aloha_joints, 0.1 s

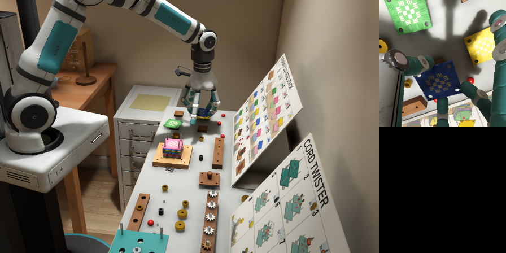R joints -50 24 99 0 57 28, 408 420 73, 1 0 -100, 92 38 1, 54, tips 0 -33 147, 90 -29 145, 20 28 146, -23 31 147, -100 -33 140. Torso joints 540. Base. Camera 748 -686 658, -28 82 -49, 94 34 3
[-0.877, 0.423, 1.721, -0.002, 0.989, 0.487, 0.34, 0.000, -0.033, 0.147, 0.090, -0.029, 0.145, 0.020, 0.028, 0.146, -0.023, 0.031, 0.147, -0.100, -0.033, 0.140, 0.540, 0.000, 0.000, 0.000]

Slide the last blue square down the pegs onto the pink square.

[-0.851, 0.345, 1.776, -0.001, 1.014, 0.443, 0.25, 0.000, -0.025, 0.145, 0.089, -0.029, 0.145, 0.017, 0.026, 0.145, -0.018, 0.022, 0.144, -0.100, -0.033, 0.140, 0.540, 0.000, 0.000, 0.000]
